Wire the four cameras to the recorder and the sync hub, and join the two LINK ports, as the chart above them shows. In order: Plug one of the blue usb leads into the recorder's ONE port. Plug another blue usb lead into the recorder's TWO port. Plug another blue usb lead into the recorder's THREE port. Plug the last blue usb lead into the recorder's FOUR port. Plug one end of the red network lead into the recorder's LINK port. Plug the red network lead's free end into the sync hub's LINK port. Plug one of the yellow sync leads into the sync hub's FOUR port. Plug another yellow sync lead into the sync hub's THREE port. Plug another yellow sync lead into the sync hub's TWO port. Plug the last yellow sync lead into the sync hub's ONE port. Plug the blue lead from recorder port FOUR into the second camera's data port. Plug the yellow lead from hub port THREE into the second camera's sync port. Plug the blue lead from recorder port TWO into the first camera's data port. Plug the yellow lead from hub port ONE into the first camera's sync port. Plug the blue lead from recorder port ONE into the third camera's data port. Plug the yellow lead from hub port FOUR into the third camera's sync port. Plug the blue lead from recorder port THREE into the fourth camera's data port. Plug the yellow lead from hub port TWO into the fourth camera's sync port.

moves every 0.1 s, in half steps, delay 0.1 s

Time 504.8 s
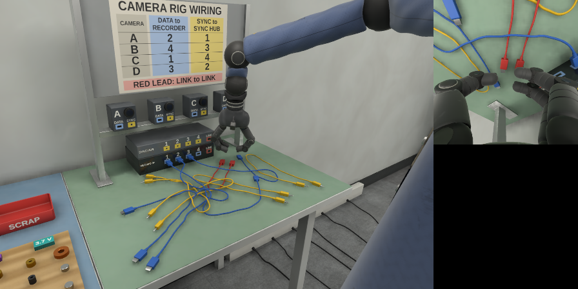C522 R520608502499599515401497517028t500474658i515524660m485524660e619484468

hold
hold
R501516487500508500500
R504536477500514500500
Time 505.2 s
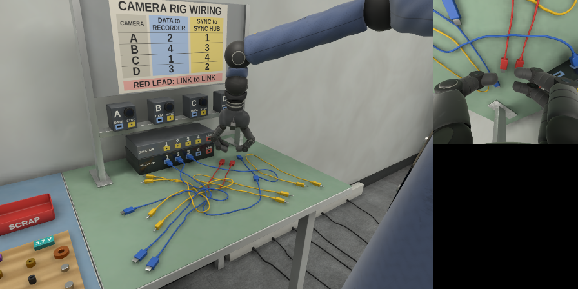C522 R520609502499599515402496518028t500474658i515524660m485524660e619485468

R504548477500512500500e490534502
R502546486500508500500e488528501
R502538492
R502528495
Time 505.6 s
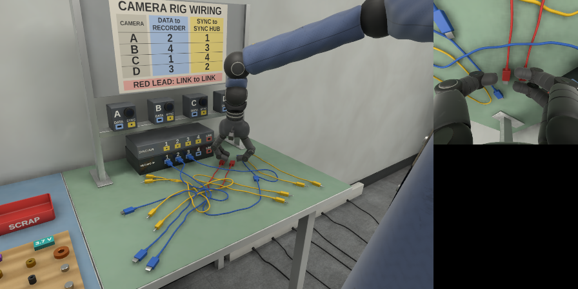C522 R520618499500599515403496525028t500474658i515524660m485524660e617489468

R501512498
R499502497
Rm500500501
hold
